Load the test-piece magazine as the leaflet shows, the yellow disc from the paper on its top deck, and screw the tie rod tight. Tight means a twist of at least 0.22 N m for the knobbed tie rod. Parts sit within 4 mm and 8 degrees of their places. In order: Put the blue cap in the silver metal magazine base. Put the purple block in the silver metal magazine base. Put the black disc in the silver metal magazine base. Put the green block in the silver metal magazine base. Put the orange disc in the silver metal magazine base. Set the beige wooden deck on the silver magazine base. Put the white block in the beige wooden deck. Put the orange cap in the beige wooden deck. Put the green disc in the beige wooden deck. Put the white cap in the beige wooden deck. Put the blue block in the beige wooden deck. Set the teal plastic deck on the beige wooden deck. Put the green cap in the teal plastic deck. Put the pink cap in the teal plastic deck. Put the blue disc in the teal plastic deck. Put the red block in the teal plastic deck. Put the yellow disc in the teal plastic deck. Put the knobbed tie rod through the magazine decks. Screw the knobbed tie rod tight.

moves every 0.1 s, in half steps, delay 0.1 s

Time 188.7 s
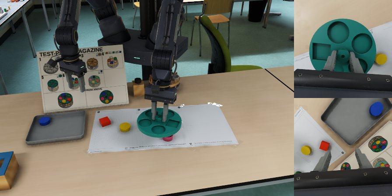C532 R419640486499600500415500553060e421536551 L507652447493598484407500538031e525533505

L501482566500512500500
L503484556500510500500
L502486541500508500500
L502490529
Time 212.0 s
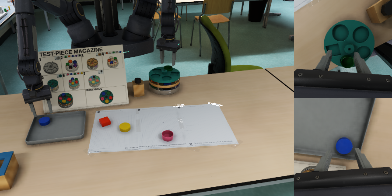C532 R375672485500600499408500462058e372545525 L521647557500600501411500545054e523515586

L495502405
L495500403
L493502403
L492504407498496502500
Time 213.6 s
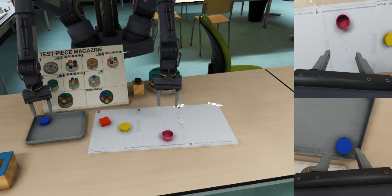C532 R375672485500600499408500462058e372545525 L517657475498599486401500510063e515550546

L497536426492484500500
L498542440494488499500
L500542459496492499500
L498540471498494500500
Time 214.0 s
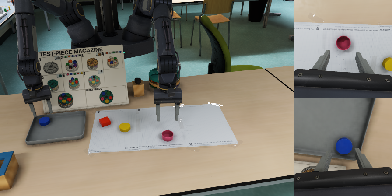C532 R375672485500600499408500462058e372545525 L516664461500598482400500500063e511567539

L501530484498496500500
L502520492498498500500
L502508498
hold
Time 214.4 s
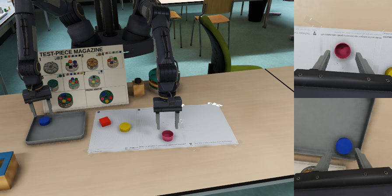C532 R375672485500600499408500462058e372545525 L516671456501598481400500496063e509578537

hold
hold
hold
L502498502
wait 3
L500506502
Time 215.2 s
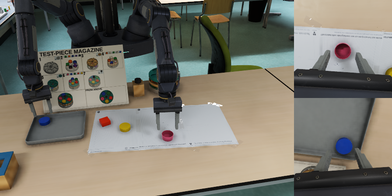C532 R375672485500600499408500462058e372545525 L516672456501598481400500496063e509579537

L500516502500500500503
L500528500
L500538500500500500497
L500534500
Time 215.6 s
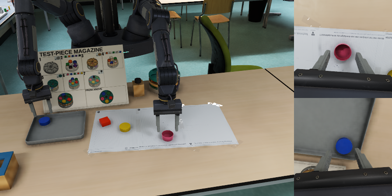C532 R375672485500600499408500462058e372545525 L516675455501598481400500496063e508582537

L502522500
L502510502498500500496
L501502504498500500496
hold
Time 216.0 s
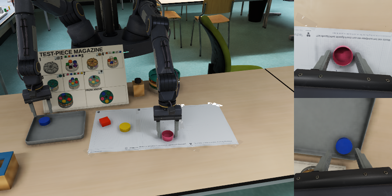C532 R375672485500600499408500462058e372545525 L516681455501598481400500497060e508589536

L500498502500500500496
L500498502500500500496
L499498504500500500496
hold
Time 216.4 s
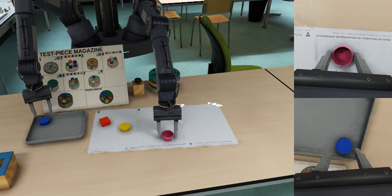C532 R375672485500600499408500462058e372545525 L516681455501598481400500497056e508589536

hold
L502498502
L502498502500500500496
hold
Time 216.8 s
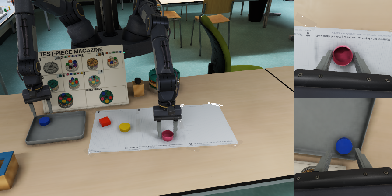C532 R375672485500600499408500462058e372545525 L516681455501598481400501497053e508588536

L501498504500500500496
hold
L502498502500500500496
L500498502
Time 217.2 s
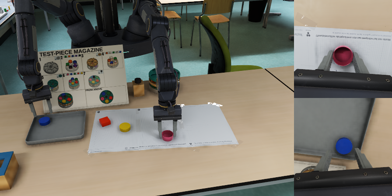C532 R375672485500600499408500462058e372545525 L516681455501598481400501497048e508589536

hold
hold
hold
L501494504
L501486504
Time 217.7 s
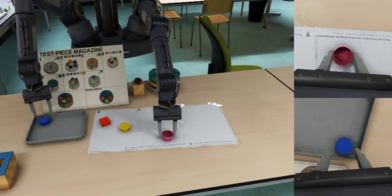C532 R375672485500600499408500462058e372545525 L516681455501598481400501497048e508589536

L501472504
L502458509
L503446513
L502438519500502502500
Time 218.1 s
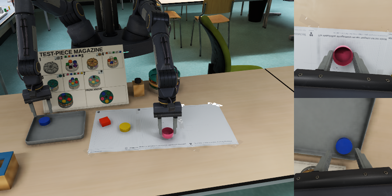C532 R375672485500600499408500462058e372545525 L516676455501598481400501497048e509583536

L498434530500508502500
L495438544500512500500
L494448558502520500500
L494456572502526500500
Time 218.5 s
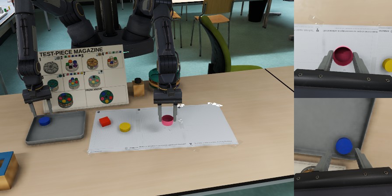C532 R375672485500600499408500462058e372545525 L516663461500598481400500501048e511565540

L494472580500530500500
L493482584500534500500
L493484586502536500500
L493482584502536500500
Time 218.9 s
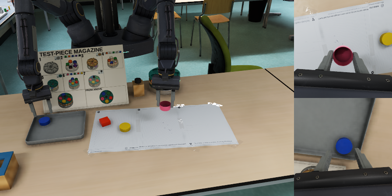C532 R375672485500600499408500462058e372545525 L514656477496598481403501523048e517547548

L493484584500536500500
L495484585500536500500
L495484585502536500500
L495486585502534502500
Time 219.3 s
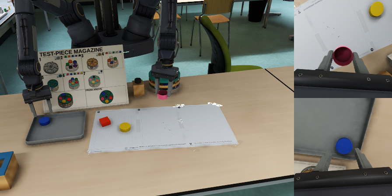C532 R375672485500600499408500462058e372545525 L513653495492598483412501548048e523537558

L497488585500530500500
L497490587500530500500
L493492586502528500500
L490494588502526500500
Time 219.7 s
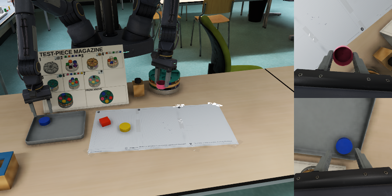C532 R375671485500600499408500462058e372545525 L511650513488598486427501568048e529530568

L489494585500522500500
L489494584500518500500
L490496580500516500500
L490498580502516500500
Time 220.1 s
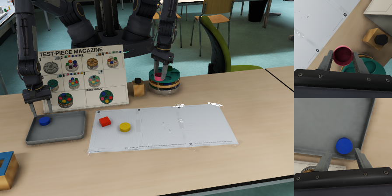C532 R375671485500600499408500462058e372545525 L509649531485598488439501579048e531525576

L490500582502518500500
L490502582500516500500
L491510574500514500500
L492518560500512500506
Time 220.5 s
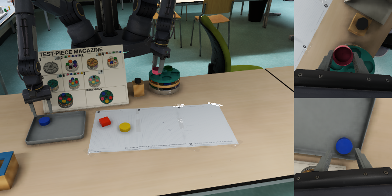C532 R375672485500600499408500462058e372545525 L507649548484598490449500586047e532521583

L495528536
L496534518
L497530505
L500518502
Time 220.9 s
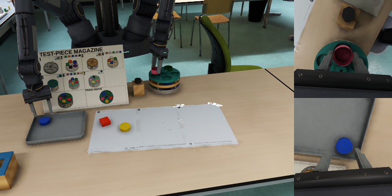C532 R375672485500600499408500462058e372545525 L505655556483598491454500589047e530523578

hold
hold
L500500500
hold
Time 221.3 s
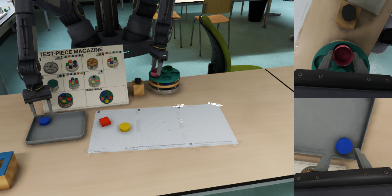C532 R375671485500600499408500462058e372545525 L505657556484598491454500589047e529524575

hold
L500500500
L500504500
L498506500
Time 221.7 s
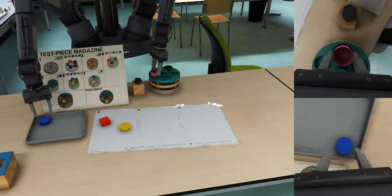C532 R375671485500600499408500462058e372545525 L505658556484598491454500589047e529524574

L498504500
L498502502
hold
hold
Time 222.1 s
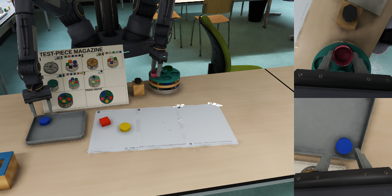C532 R375672485500600499408500462058e372545525 L505659556484598491454500589047e528525573

hold
L500502500
L500504500
L500506500
L500508502
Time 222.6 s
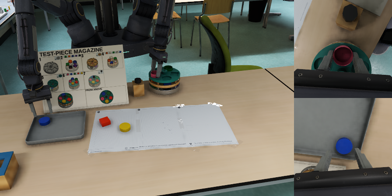C532 R375672485500600499408500462058e372545525 L505660555484598491454500589047e528526572

hold
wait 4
L500500500
hold
hold
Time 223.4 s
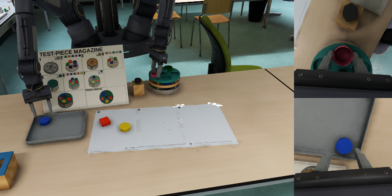C532 R375671485500600499408500462058e372545525 L505661555484598491454500589047e528527571

L500500502500502500514
L500500502500502500507
hold
hold
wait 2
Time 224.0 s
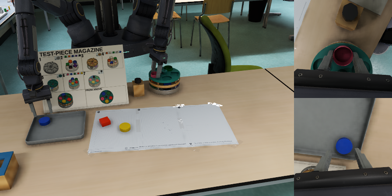C532 R375672485500600499408500462058e372545525 L505661555484598492455500589047e528527571

hold
hold
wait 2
L500490502
L500480502
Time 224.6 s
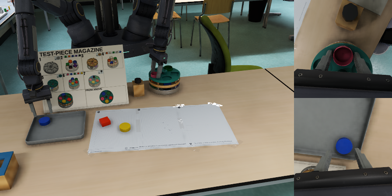C532 R375672485500600499408500462058e372545525 L505661555484598492455500589054e528527570

L502462500
L504448499
L520436500500498500500
L543434500502496498500
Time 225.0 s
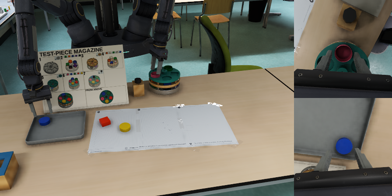C532 R375672485500600499408500462058e372545525 L505653555484598491455500589054e530522580

L573454503503492495500
L593478503504492493500
L600492500504492493500
L600494498506490493500
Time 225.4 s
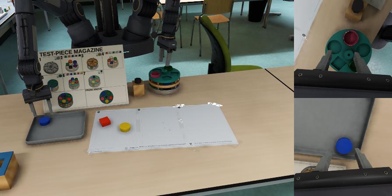C532 R375671485500600499408500462058e372545525 L519644555487599493451500587054e536517596

L602494500506490493500
L604494503504490493504
L604494503504488493500
L602496502504488493500
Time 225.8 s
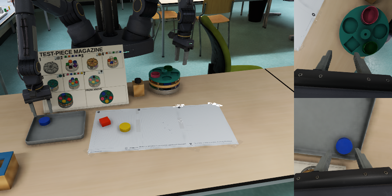C532 R375672485500600499408500462058e372545525 L541643555492600495445500583054e540519601

L600498500504488493500
L600498502503488495505
L593498503503488495500
L587500501503488495500
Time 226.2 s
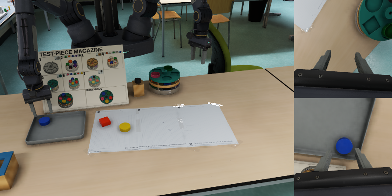C532 R376671485500600499408500462058e372545525 L562642555497600498437500578060e545522601

L575498501503490496500
L559498502503492496500
L541498500500494498500
L525498499500496498503
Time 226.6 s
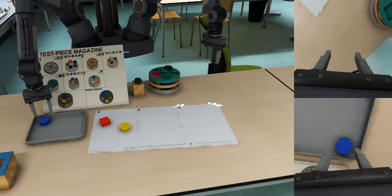C532 R376671485500600499408500462058e372545525 L579642555499600500432500573060e549526600

L512498500
hold
hold
L500498502500500500496
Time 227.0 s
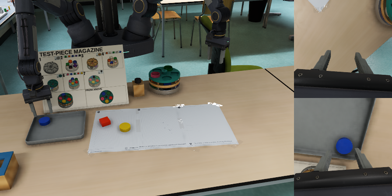C532 R376671485500600499408500462058e372545525 L582642555500600500430500572062e550527600

hold
hold
hold
R498506500 L498498502500500500497
R498516500500500500503
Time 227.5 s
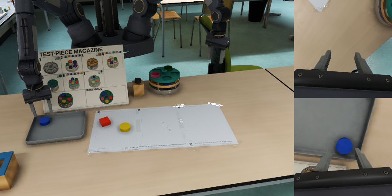C532 R376671485500600499408500462058e372545525 L582642555500600500430500572058e550527600

R498532500
R496542497
R496534497500500500496
R498520500
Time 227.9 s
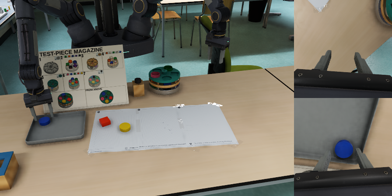C532 R375678484500600499408500462061e372550522 L582642555500600500430500572058e550527600

R498508500 L500500502
R500502500500500500505
hold
R500498502500500500494
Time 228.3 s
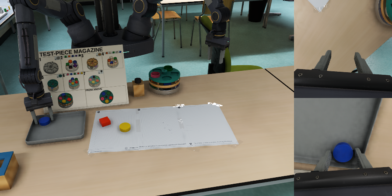C532 R375681484500600500408500462056e372553521 L582642555500600500430500572058e550527600

hold
R498500502498500500494
R500500502
R500500502500500500500
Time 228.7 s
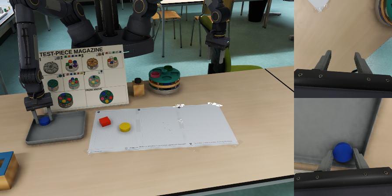C532 R375681484500600499408500462048e372552521 L582642555500600500430500572058e550527600

hold
R500500502500500500494
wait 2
R500496502500500500492
R500490502
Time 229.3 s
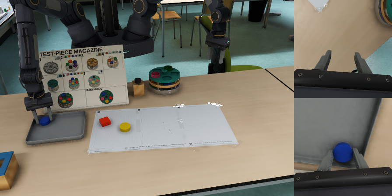C532 R375681484500600500408500462048e372552521 L582642555500600500430500572058e550527600

R500480502
R500474500
R498472500
R500474500
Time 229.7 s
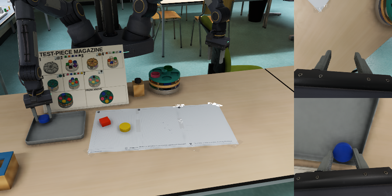C532 R375677484500600499408499462048e372550522 L582642555500600500430500572058e550527600

R500478500
R500486502
R498492502
hold
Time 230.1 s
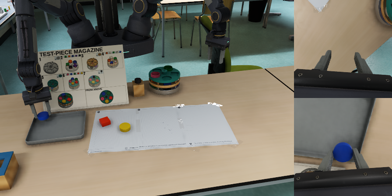C532 R375673484500600500408499462048e372547524 L582642555500600500430500572058e550527600

hold
hold
hold
R498500502
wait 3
R500494502
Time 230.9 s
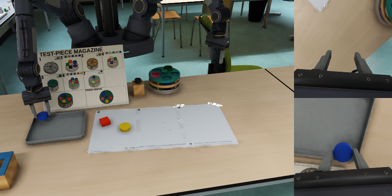C532 R375673484500600500408499462048e372546524 L582642555500600500430500572058e550527600

R500486502
R500472500
R502460500500498500500
R514450501500492500500
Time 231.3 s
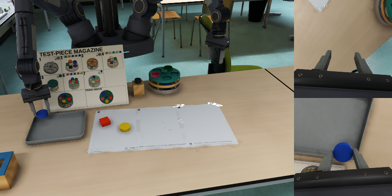C532 R375669483500600499408499461048e372544525 L582642555500600500430500572058e550527600

R528448504500484500500
R538456504500476500500
R544468503500470500500
R548478504500466498500
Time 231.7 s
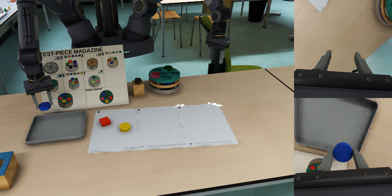C532 R381659484500600499414499449048e374537529 L582642555500600500430500572058e550527600

R550484504500464498500
R548490504500464500500
R551492502500464500500
R550492504500464500500
